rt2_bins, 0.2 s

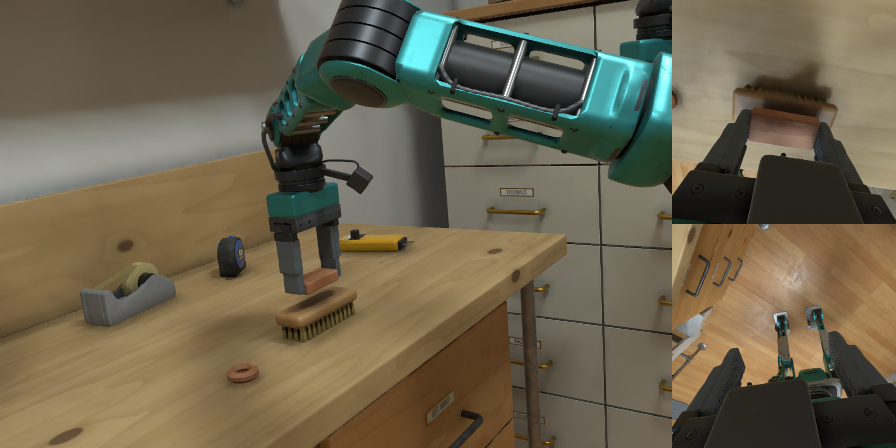R 406 56 216, 0 0 -100, 0 -100 0, 94. L 446 546 73, 0 0 -100, 71 -71 0, 69. Camera -436 601 327, 97 -10 -20, -13 -99 -11

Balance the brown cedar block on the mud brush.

0 128 128 128 128 128 128 0 127 127 121 128 128 128 92
